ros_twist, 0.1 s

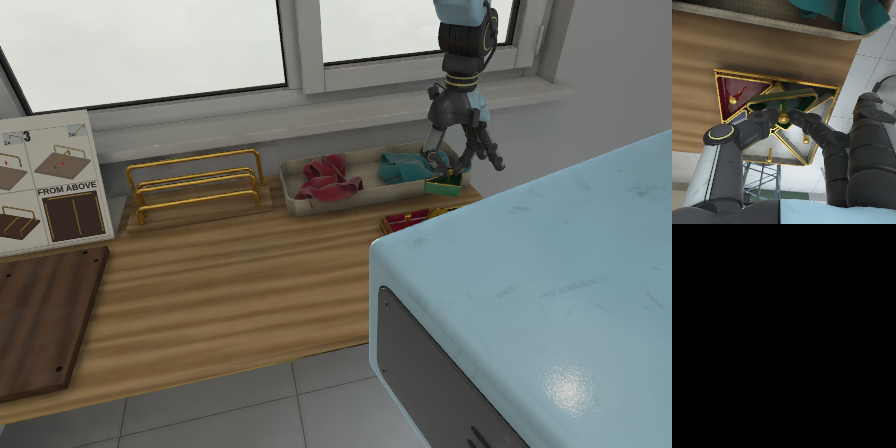R 682 -281 146, 0 0 -100, -16 -99 0, 9, tips 0 -18 175, 30 103 173, 0 14 177, -30 105 172. Camera 63 298 611, 72 -35 -60, -46 -89 -4

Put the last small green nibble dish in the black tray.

twist: {linear: {x: -0.042, y: -0.112, z: -0.015}, angular: {x: 0.00, y: -0.01, z: -0.67}}
gripper: {position: 0.000}
thumb: {thumb_x: 0.000, thumb_y: 0.000, thumb_z: 0.000}
index: {index_x: 0.000, index_y: 0.000, index_z: 0.000}
middle: {middle_x: 0.000, middle_y: 0.000, middle_z: 0.000}
ring: {ring_x: 0.000, ring_y: 0.000, ring_z: 0.000}
